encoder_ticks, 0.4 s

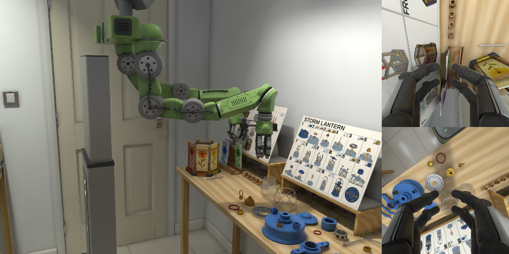R joints 24 2 71 37 57 -141 -29, 521 -388 1051, 1 3 -100, 49 87 3, 24, tips 19 -20 146, 18 20 146, -18 20 146, -18 -20 146. L joints -14 36 41 14 29 -100 45, 682 58 1005, 15 0 -99, -99 0 -15, 24, tips 18 20 147, 18 -20 146, -18 -19 146, -18 19 146. Torso joints 833. Base. Camera -288 -1466 1431, 39 90 -20, 92 -40 2
2325,2072,2852,2467,2692,443,1714,24,19,-20,146,18,20,146,-18,20,146,-18,-20,146,1891,2462,2516,2210,2377,910,2559,24,18,20,147,18,-20,146,-18,-19,146,-18,19,146,833,0,0,2048

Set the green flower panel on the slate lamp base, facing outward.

2325,2073,2851,2466,2692,443,1714,24,19,-20,146,18,20,146,-18,21,146,-18,-20,146,1889,2463,2511,2212,2368,916,2559,24,18,20,146,18,-21,147,-18,-19,146,-18,20,146,833,0,0,2048
